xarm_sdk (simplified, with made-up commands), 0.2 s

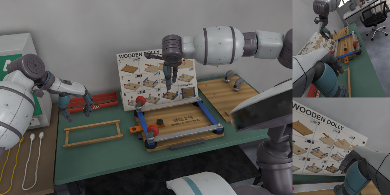R 826 5 186, 0 0 -100, 88 -47 1, 49, tips 22 23 153, 30 93 155, 6 94 155. L 658 432 215, 0 0 -100, -34 94 -1, 42, tips 21 -27 153, 29 -90 155, 5 -89 155. Base. Camera -89 341 771, 80 -19 -57, -25 -97 -3
right.set_servo_cartesian([826.3, 5.5, 186.3, 179.7, 0.1, 61.7])
right.set_gripper_position(353)
right.move_thumb(21.6, 23.2, 153.4)
right.move_index(29.8, 92.5, 154.9)
right.move_middle(6.1, 93.7, 154.6)
left.set_servo_cartesian([657.9, 431.9, 214.6, -179.7, 0.0, -160.2])
left.set_gripper_position(303)
left.move_thumb(21.3, -26.6, 153.2)
left.move_index(29.5, -89.6, 155.0)
left.move_middle(5.5, -89.3, 154.6)
base.move(0.0, 0.0, 0.0)

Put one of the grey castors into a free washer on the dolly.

right.set_servo_cartesian([828.4, -38.0, 186.9, 179.8, 0.2, 67.3])
right.set_gripper_position(362)
right.move_thumb(21.7, 22.3, 153.5)
right.move_index(29.8, 93.1, 155.0)
right.move_middle(6.3, 93.9, 154.3)
left.set_servo_cartesian([657.8, 432.5, 213.7, -179.8, 0.0, -160.2])
left.set_gripper_position(301)
left.move_thumb(21.1, -27.0, 153.2)
left.move_index(29.5, -89.3, 154.3)
left.move_middle(5.5, -89.7, 154.6)
base.move(0.1, 0.0, 0.0)
